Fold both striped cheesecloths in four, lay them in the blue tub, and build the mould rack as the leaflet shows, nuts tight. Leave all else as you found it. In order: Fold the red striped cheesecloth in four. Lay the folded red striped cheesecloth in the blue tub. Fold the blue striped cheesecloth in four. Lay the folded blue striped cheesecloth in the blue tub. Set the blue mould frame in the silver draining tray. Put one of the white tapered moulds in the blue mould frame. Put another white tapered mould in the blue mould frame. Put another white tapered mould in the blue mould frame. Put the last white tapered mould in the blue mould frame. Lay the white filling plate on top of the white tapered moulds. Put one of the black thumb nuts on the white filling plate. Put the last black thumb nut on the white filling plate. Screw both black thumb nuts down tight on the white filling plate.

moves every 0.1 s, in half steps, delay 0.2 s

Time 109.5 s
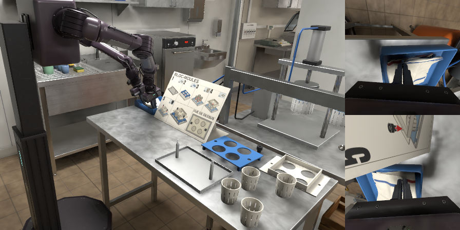C523 R479656642515594531428532438003e467548558 L462656662537593504572469562002e371554666

R499498497 L498498499
hold
hold
hold
hold
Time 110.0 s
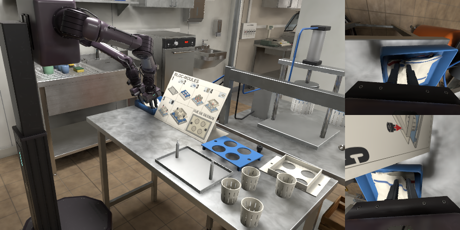C523 R479656642515594530428531438020e467548558 L462656662537593503573469562019e371554666

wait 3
R494486493496500505500 L487480495495498507500
R488474488492498510500 L477458488490498513500
R486460486492498510500 L475434483490498513500
R483450484492500510500 L472418478494498510540
R483436482494500508500 L468416474496502509500e491458522
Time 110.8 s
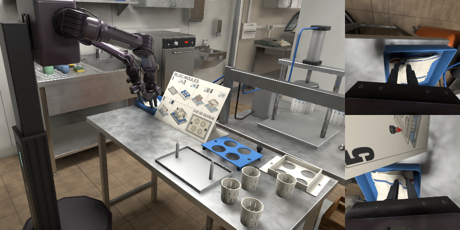C523 R478653641511596527427527437020e468546558 L460652661532595500573475563019e371552667

R482430482497500507540 L465424468499506508500e492460518
R479432472498498506540 L465448464502516505500e493472512
R476442460497494503540 L466472462505528504500
R473460445496488500540 L465486459505534504500
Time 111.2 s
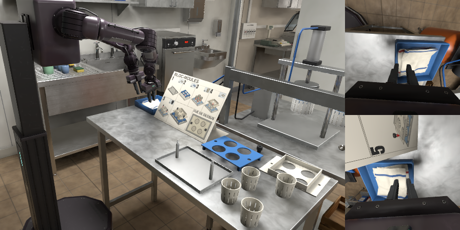C523 R474640638505597524426519436020e472539554 L454635656526597497575482563023e367543673

R470476436494482500540e517474464 L462494456504536506500
R471486429494480500540 L460496455505536504500
R471492428494480500540 L458496455505536504500
R471496428494482500540 L458496455505534504500
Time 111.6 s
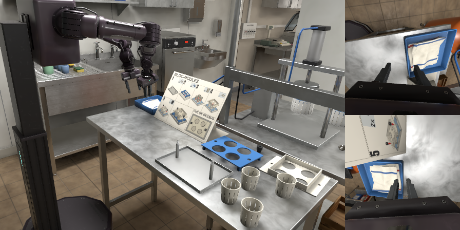C523 R469631627502598521432517429020e477532545 L446631647522597494589483543059e365540675

R471494428494482500540 L458496455505534504500
R470496427494480500540 L457496456507534505500
R467498428494480500500 L457496456507534505500e510488498
R469496429494482498500 L458496455505534504500e512488496
